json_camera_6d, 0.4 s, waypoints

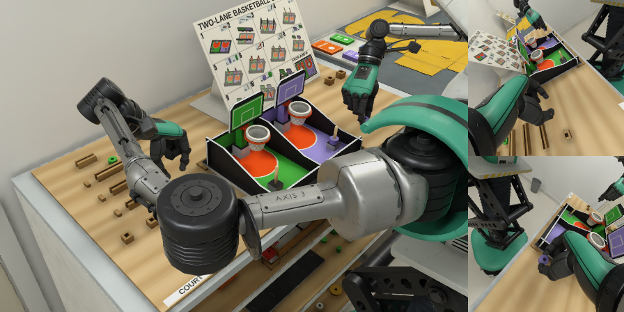R 343 -100 1152, 14 84 53, -60 50 -63, 9, tips 15 30 124, 15 63 125, 6 45 64, -10 42 57, -22 41 52. L -122 29 894, 10 84 54, -70 44 -56, 14, tips 15 -27 124, 15 -68 125, 7 -44 74, -10 -41 66, -21 -39 59. Base. Camera 707, 0 -78 -62
{"right": {"position": [0.343, -0.100, 1.152], "rotation": [0.789, 0.227, -0.571, -0.598, 0.497, -0.629], "gripper": 0.009, "thumb": [0.015, 0.030, 0.124], "index": [0.015, 0.063, 0.125], "middle": [0.006, 0.045, 0.064], "ring": [-0.010, 0.042, 0.057], "little": [-0.022, 0.041, 0.052]}, "left": {"position": [-0.122, 0.029, 0.894], "rotation": [0.711, 0.321, -0.626, -0.696, 0.444, -0.564], "gripper": 0.014, "thumb": [0.015, -0.027, 0.124], "index": [0.015, -0.068, 0.125], "middle": [0.007, -0.044, 0.074], "ring": [-0.010, -0.041, 0.066], "little": [-0.021, -0.039, 0.059]}, "base": [0.000, 0.000, 0.000]}

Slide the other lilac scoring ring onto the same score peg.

{"right": {"position": [0.313, -0.117, 1.112], "rotation": [0.883, 0.122, -0.453, -0.439, 0.555, -0.707], "gripper": 0.000, "thumb": [0.016, 0.036, 0.122], "index": [0.016, 0.057, 0.123], "middle": [0.006, 0.045, 0.064], "ring": [-0.010, 0.041, 0.058], "little": [-0.021, 0.042, 0.052]}, "left": {"position": [-0.122, 0.029, 0.894], "rotation": [0.711, 0.320, -0.626, -0.696, 0.445, -0.564], "gripper": 0.013, "thumb": [0.015, -0.027, 0.124], "index": [0.015, -0.067, 0.125], "middle": [0.006, -0.043, 0.073], "ring": [-0.010, -0.041, 0.066], "little": [-0.021, -0.039, 0.059]}, "base": [0.000, 0.000, 0.000]}
